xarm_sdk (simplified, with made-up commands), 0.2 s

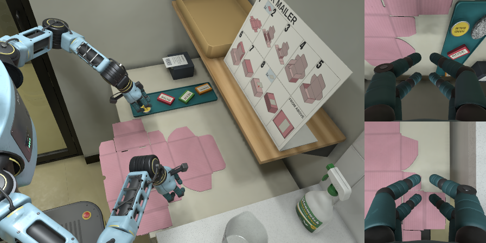R 519 -195 961, 46 3 -89, 0 -100 -4, 12, tips 19 -14 131, 19 14 131, -19 14 131, -19 -14 131. L 510 200 957, 49 0 -87, 0 100 0, 12, tips 19 14 131, 19 -14 131, -19 -14 131, -19 14 131. Base. Camera 340 -638 1906, 24 58 -78, 95 -31 6
right.set_servo_cartesian([518.8, -195.5, 960.7, -177.5, -27.2, -1.3])
right.set_gripper_position(92)
right.move_thumb(18.6, -14.2, 131.3)
right.move_index(18.6, 14.0, 130.9)
right.move_middle(-18.6, 13.8, 130.9)
right.move_ring(-18.6, -14.1, 130.8)
left.set_servo_cartesian([509.6, 200.1, 957.2, -180.0, 29.1, -179.9])
left.set_gripper_position(91)
left.move_thumb(18.8, 14.2, 130.9)
left.move_index(18.6, -13.9, 130.9)
left.move_middle(-18.6, -13.6, 131.0)
left.move_ring(-18.6, 14.2, 131.0)
base.move(0.0, 0.0, 0.0)

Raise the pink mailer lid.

right.set_servo_cartesian([529.8, -198.0, 936.6, -165.5, -24.6, -6.5])
right.set_gripper_position(434)
right.move_thumb(18.6, -37.9, 131.3)
right.move_index(18.6, 38.4, 130.9)
right.move_middle(-18.6, 38.2, 130.8)
right.move_ring(-18.6, -38.3, 130.8)
left.set_servo_cartesian([476.3, 161.8, 923.3, -179.7, 35.4, -180.4])
left.set_gripper_position(194)
left.move_thumb(18.8, 20.9, 130.9)
left.move_index(18.6, -20.8, 130.9)
left.move_middle(-18.6, -20.5, 131.0)
left.move_ring(-18.6, 20.8, 131.0)
